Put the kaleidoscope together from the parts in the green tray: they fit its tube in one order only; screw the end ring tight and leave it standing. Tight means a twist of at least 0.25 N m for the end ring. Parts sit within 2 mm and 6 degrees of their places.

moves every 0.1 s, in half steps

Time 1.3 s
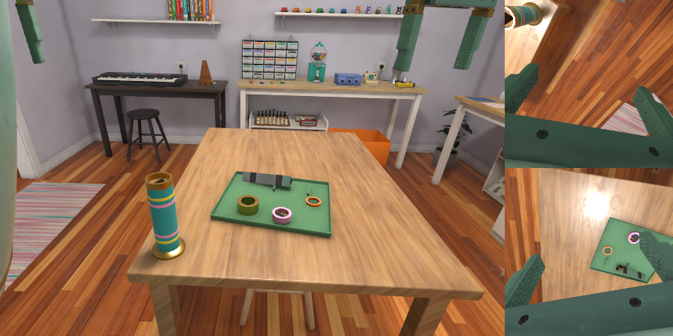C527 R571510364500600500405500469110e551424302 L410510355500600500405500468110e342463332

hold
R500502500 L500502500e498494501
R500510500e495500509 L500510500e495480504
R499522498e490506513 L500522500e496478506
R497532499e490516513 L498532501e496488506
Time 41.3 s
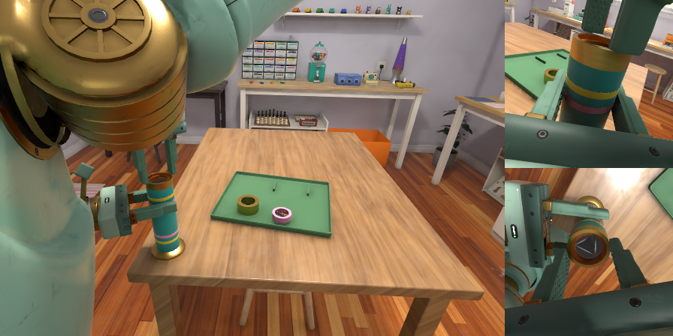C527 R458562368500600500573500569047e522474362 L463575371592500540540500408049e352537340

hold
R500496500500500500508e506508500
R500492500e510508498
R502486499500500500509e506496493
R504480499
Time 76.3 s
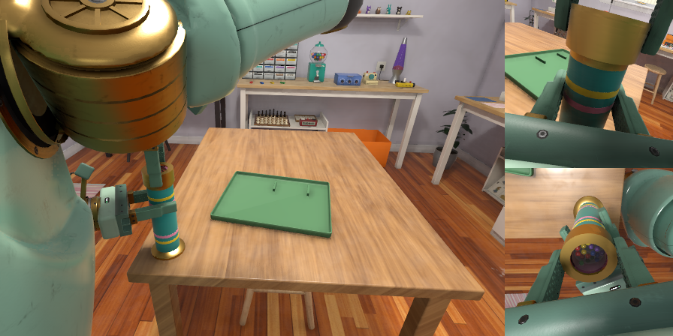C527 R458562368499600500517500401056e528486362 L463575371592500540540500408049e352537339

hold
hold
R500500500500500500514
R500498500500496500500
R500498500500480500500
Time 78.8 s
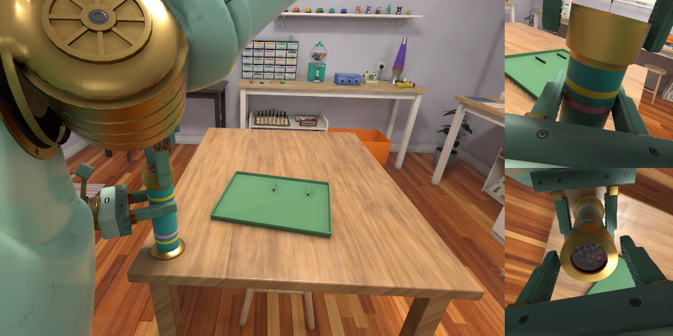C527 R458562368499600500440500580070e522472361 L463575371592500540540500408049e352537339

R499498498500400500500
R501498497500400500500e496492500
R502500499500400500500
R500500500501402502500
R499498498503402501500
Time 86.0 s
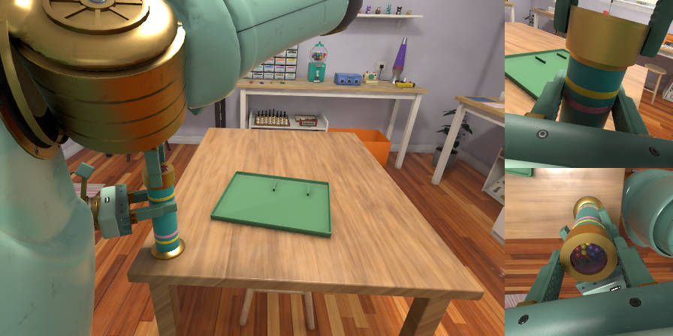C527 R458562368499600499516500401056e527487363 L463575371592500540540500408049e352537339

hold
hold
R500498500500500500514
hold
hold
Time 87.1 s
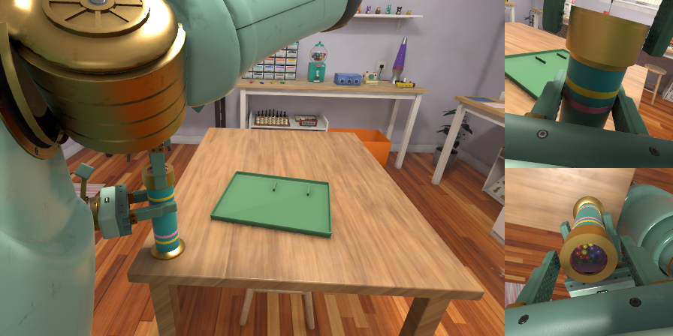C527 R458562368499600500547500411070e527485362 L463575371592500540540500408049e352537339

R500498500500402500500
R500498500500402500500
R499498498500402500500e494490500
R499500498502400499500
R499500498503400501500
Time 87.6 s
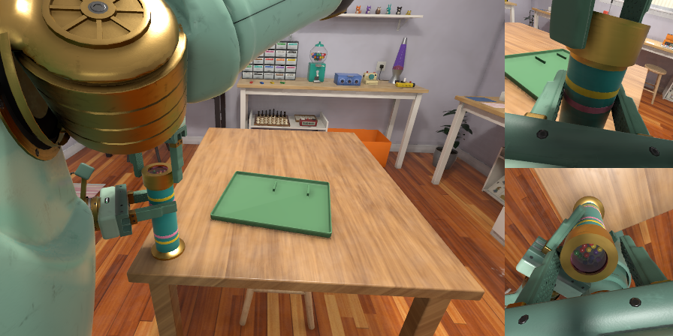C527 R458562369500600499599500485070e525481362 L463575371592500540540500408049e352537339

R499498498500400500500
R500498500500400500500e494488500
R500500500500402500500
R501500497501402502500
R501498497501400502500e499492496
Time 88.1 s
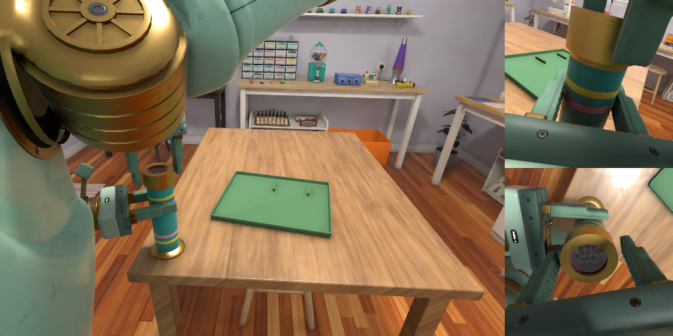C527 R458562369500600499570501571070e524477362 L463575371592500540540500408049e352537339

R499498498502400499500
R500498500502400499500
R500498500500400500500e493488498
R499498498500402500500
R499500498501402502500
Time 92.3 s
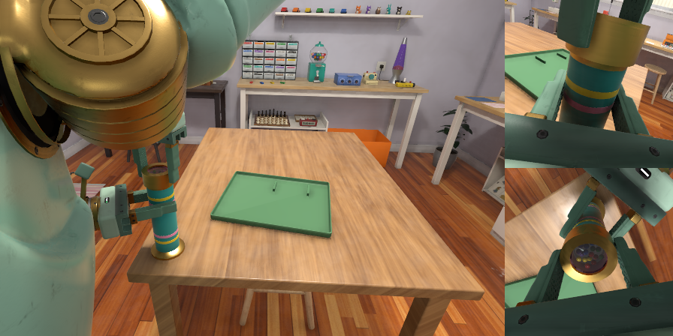C527 R458562368499600500405500531057e520470361 L463575371592500540540500408049e352537339

R501500497500572500500
R499500498500574500500
R499500498500574500500
R499498498500572500500
R501498497500572500500
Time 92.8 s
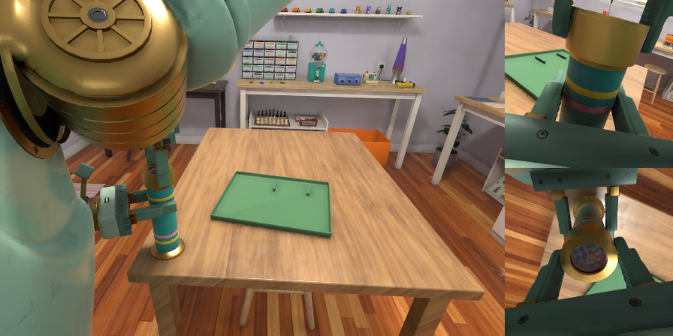C527 R458562368500600500452500588056e521472362 L463575371592500539539500408049e352537339

R499498498500574500500e509514501
R500500500500568500500
R500500500500542500500
hold
R499498498500502500500
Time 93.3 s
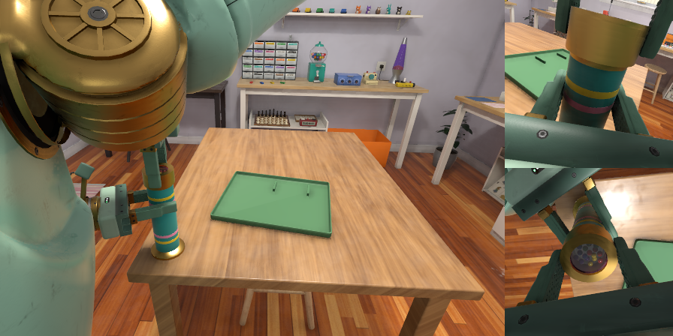C527 R458562368500600500491500600056e522474362 L463575371592500539539500408049e352537339

hold
R500498500500504500500
R502500499500528500500
R501500497500554500500
R499498498500566500500
R499498498500568500500e509516501
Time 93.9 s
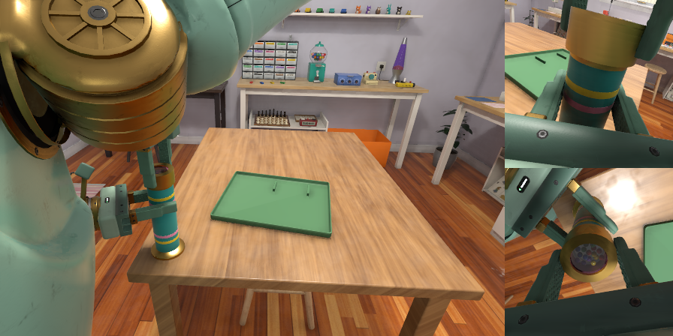C527 R458562368500600500518500598056e523475362 L463575371592500539539500408049e352537339

R500498500500566500500
R500500500500566500500
R500500500500568500500
R499498498500568500500
R499498498500566500500
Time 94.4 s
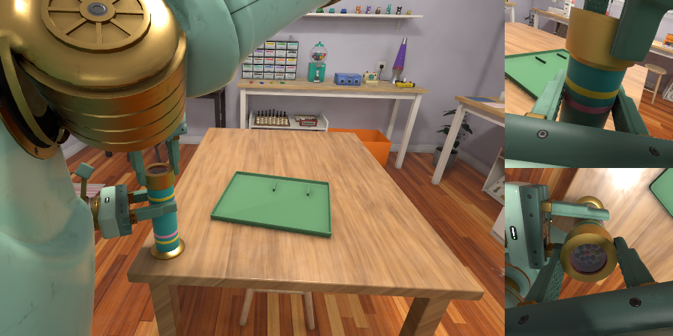C527 R458562369499600499573501568056e524478362 L463575371592500540540500408049e352537339

R499498498500566500500
R499500498500568500500
R499500498500562500500e507516502
R500498500500538500500
hold
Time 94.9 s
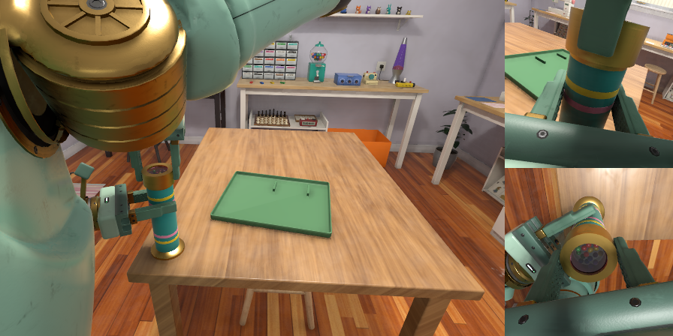C527 R458562369499600499599501514056e526481362 L463575371592500540540500408049e352537339

hold
hold
R501500497500528500500
R501500497500558500500
R499500498500566500500
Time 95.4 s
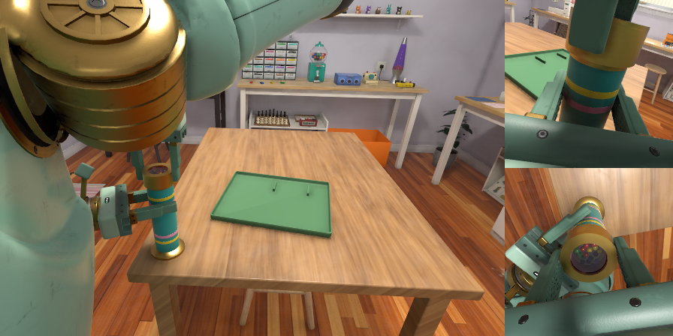C527 R458562369499600500600501491056e526482362 L463575371592500540540500408049e352537339

R500500500499566498500
R500498500499568498500
R499500498500568500500
R501500497500566500500e506514500
R502498499500566500500
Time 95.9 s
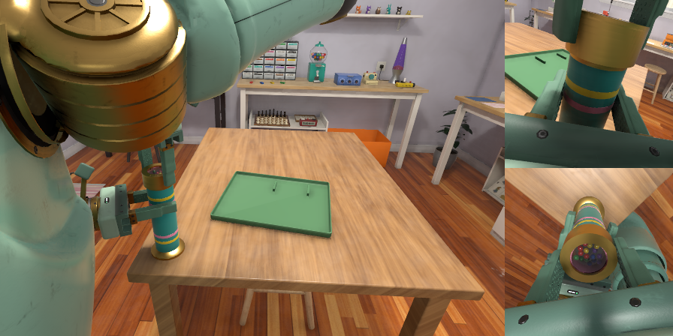C527 R458562368499600500575500434056e526484362 L463575371592500539539500408049e352537339

R500500500500568500500
R499500498500568500500
R499498498500566500500
R500498500500562500500
R500498500500538500500
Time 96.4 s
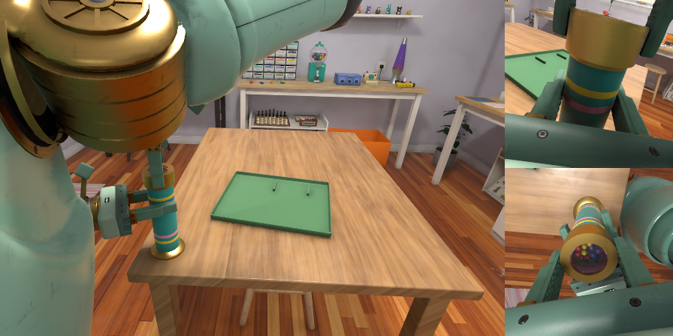C527 R458562368499600500527500404056e527485363 L463575371592500539539500408049e352537339

R499498498500514500500
R499498498
hold
R500498500500498500514
hold
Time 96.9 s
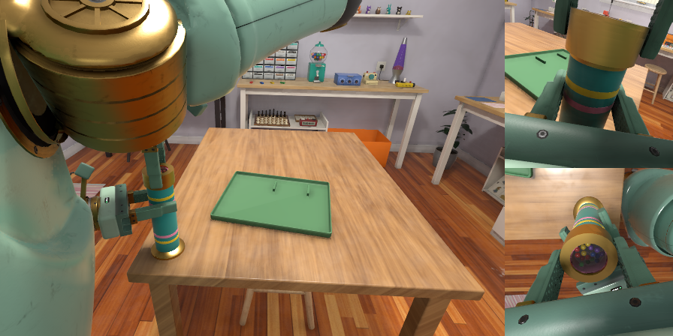C527 R458562368499600500516500401057e527485363 L463575371592500540540500408049e352537339

hold
hold
R499500498500496500500
R499500498500480500500e504506500
R501500497500458500500
R501500497500432500500
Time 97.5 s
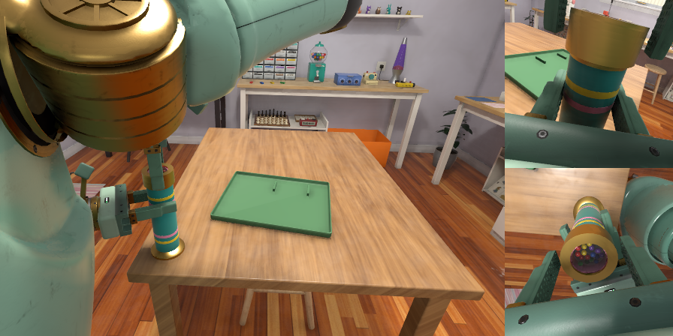C527 R458562368499600499532500405070e527486363 L463575371592500540540500408049e352537339

R500500500500410500500
R498498501503402501500
R499498498503400501500e495490498
R501498497500400500500
R500498500500402500500
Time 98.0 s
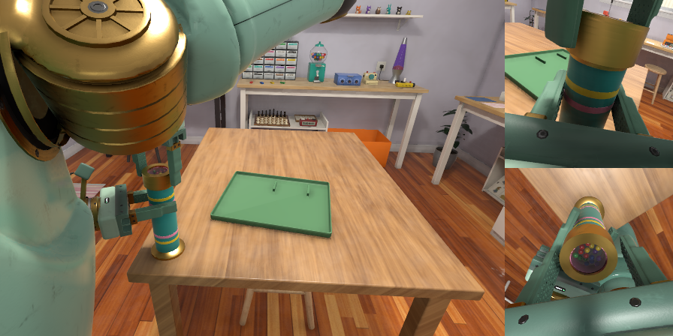C527 R458563368499600499594500467070e526482362 L463575371592500540540500408049e352537340

R500498500503402501500
R501500497502400499500e496492501
R499498498500400500500
R500498500500402500500
R500500500500402500500
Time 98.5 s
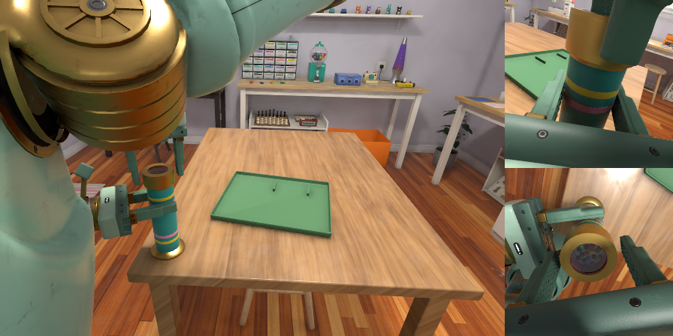C527 R458562369500600500582501557070e524478362 L463575371592500540540500408049e352537339

R499498498500400500500
R499498498501400502500e497490497
R502498499503402501500
R500500500502402499500
R499500498500400500500e494490500
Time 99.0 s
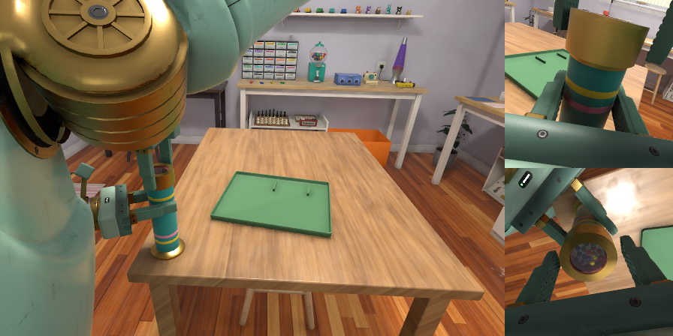C527 R458562369499600500512500599070e522474362 L463575371592500540540500408049e352537339

R499498498500400500500
R499498498500402500500
R499500498500402500500
R498500501500400500500e494490500
R500498500500400500500
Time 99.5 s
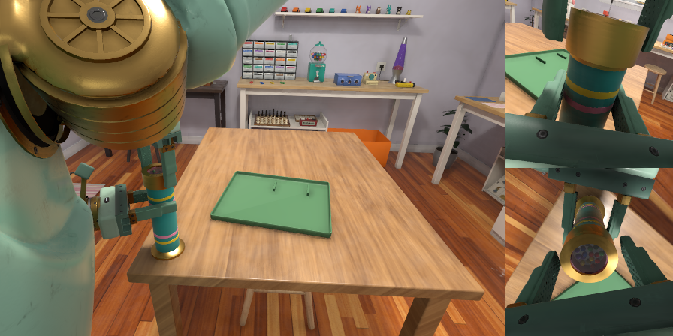C527 R458563368500600500420500560070e520471362 L463575371592500540540500408049e352537339

R499498498501404502500
R501500497501422502500
R501498497500444500500
R500498500502470499500
hold
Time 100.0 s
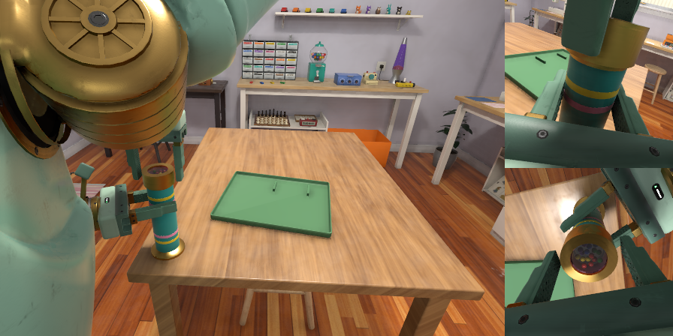C527 R458562368499600500400499502070e519468361 L463575371592500540540500408049e352537339

R499500498500500500500
R501498497500502500497
hold
R500500500500500500497
hold
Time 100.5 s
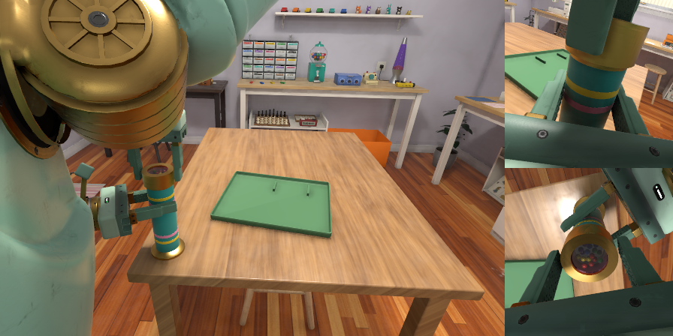C527 R458563368499600500400499501064e519468361 L463575371592500540540500408049e352537339

R499498498500500500497
R499498498
R499498498500500500497
hold
R500500500500500500497
hold
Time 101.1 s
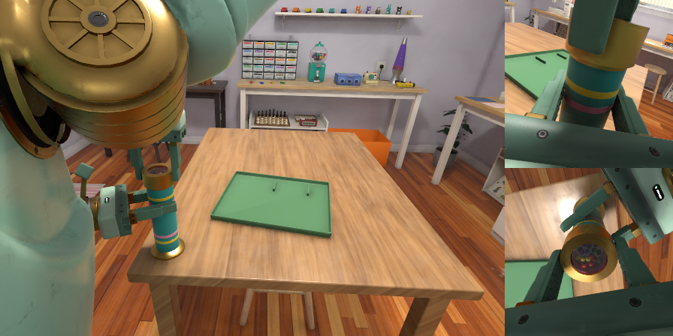C527 R458562368499600500400499501058e519468361 L463575371592500540540500408049e352537339

R502500499500500500497
hold
R499500498
hold
hold
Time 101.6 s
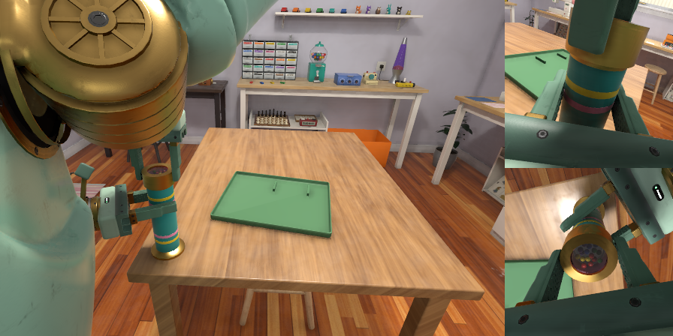C527 R458562368499600500400499501057e519468361 L463575371592500540540500408049e352537339

R500500500500522500500
R500498500500544500500
R500498500500552500500e507512502
R499500498500552500500
R501500497500552500500
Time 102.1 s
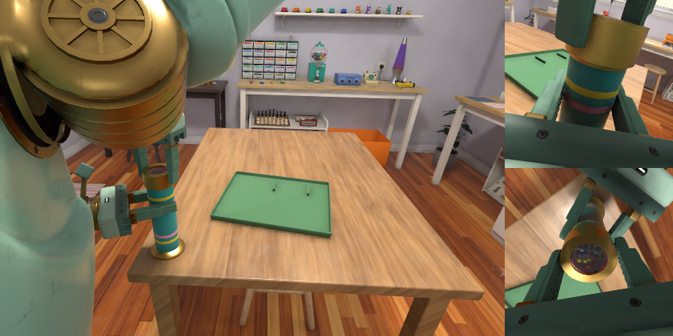C527 R458562368499600500407499537057e520470361 L463575371592500539539500408049e352537339

R502498499500552500500
R500498500500552500500
R499500498500552500500
R499500498500552500500
R500498500500552500500
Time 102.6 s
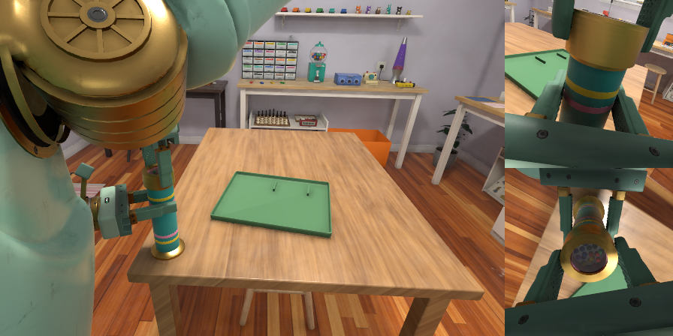C527 R458562368499600500440499580057e521471362 L463575371592500540540500408049e352537339

R500500500500552500500
R500500500500552500500e507514502
R502500499500552500500
R502500499500548500500
R500500500500530500500
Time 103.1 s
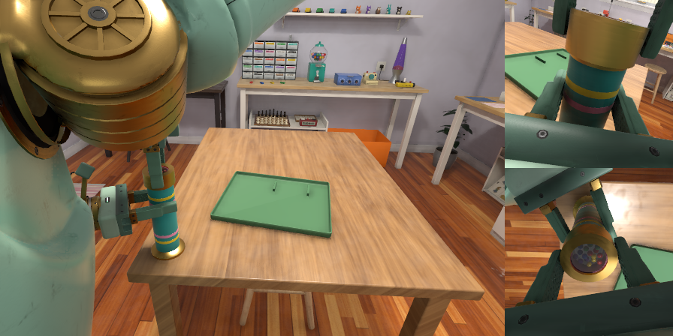C527 R458563368499600500479500598057e522474362 L463575371592500539539500408049e352537339

hold
hold
hold
R501500497500524500500
R499500498500546500500
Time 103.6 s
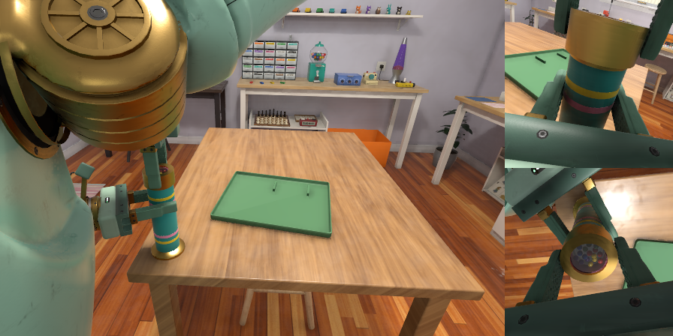C527 R458563368499600500496500600057e523474362 L463575371592500540540500408049e352537339

R499500498500554500500
R500500500500556500500
R502500499500556500500
R502500499500554500500e506512500
R500500500500554500500
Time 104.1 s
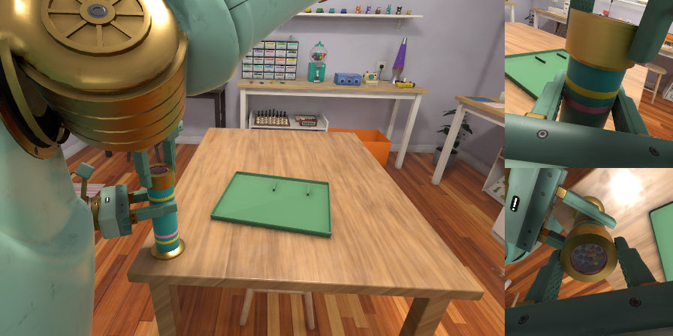C527 R458563369499600500546501589057e524476362 L463575371592500540540500408049e352537339

R500500500500550500500
R499500498500532500500
hold
hold
hold
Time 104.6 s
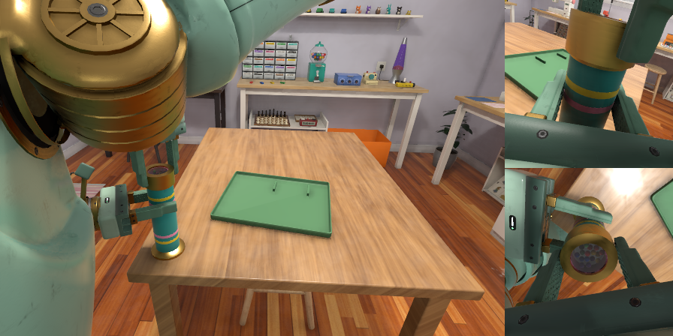C527 R458563369499600500563501578057e524477362 L463575371592500540540500408049e352537339

R500500500500518500500
R500500500500538500500
R502500499500546500500e504512500
R502500499500546500500
R501500497499546498500
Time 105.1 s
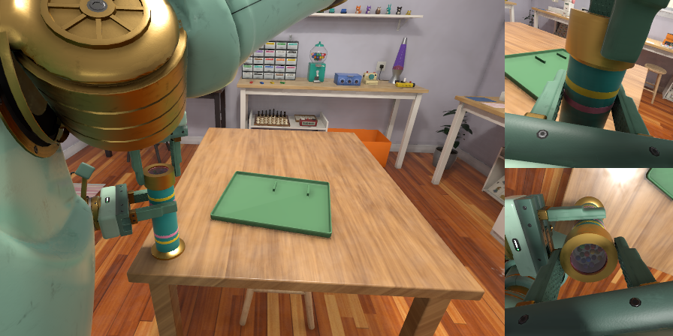C527 R458563369499600499586501551057e525479362 L463575371592500539539500408049e352537339

R499500498499546498500
R500500500500546500500
R500500500500542500500
R499500498500526500500
hold
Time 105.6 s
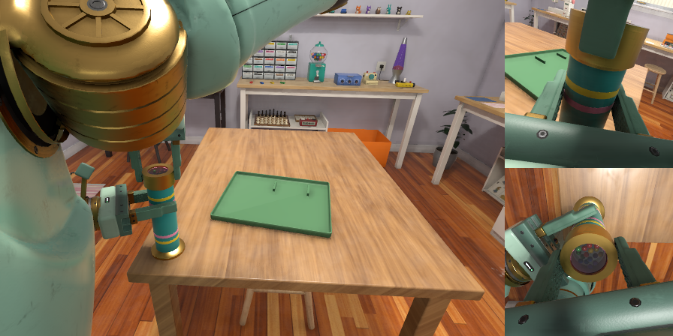C527 R458563369499600499598501519057e525480362 L463575371592500539539500408049e352537339

hold
hold
R502500499500520500500
R502500499500540500500e502512499
R501500497500548500500
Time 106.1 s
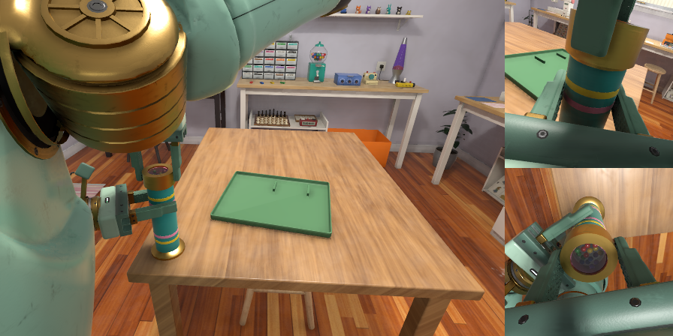C527 R458563369499600499600501500057e526481362 L463575371592500539539500408049e352537339

R499500498500550500500
R499500498499550498500
R499500498499546498500
R502500499500528500500
R502500499
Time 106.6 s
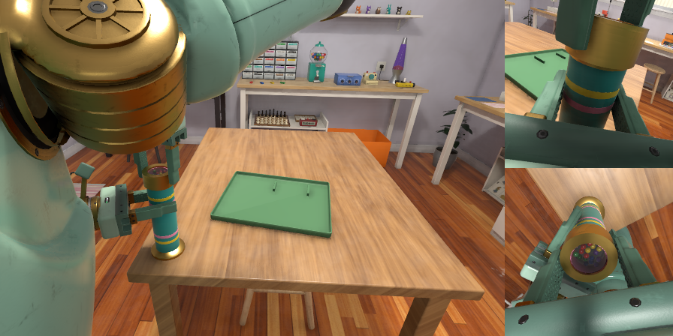C527 R458563369499600499594501466058e526482362 L463575371592500539539500408049e352537340

hold
hold
R500500500500502500492 L498498501500498500492
hold
R499500498500504500500
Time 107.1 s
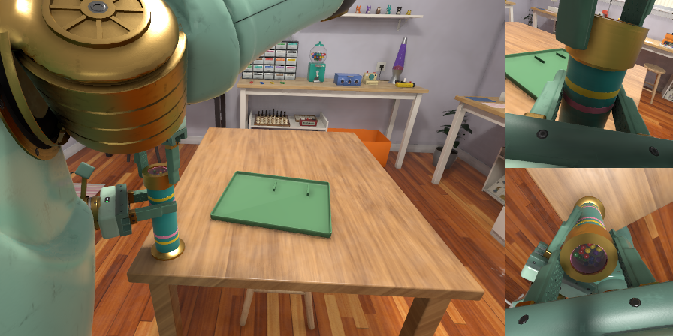C527 R458563369499600499594501465057e526482362 L463575371592500539539500408049e352537340

R499500498500506500500
R500500500500508500500
R500500500500510500500 L500498500
R500500500500510500500
R500500500500508500500
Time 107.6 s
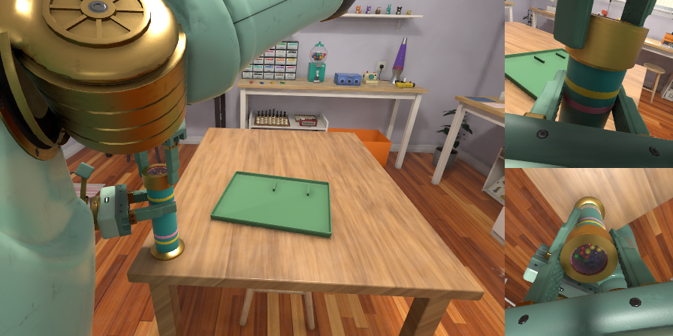C527 R458563369499600499592501460057e526482362 L463575371592500539539500408049e352537340

R499500498500506500500
hold
hold
hold
R500500500500506500500
R500500500500510500500
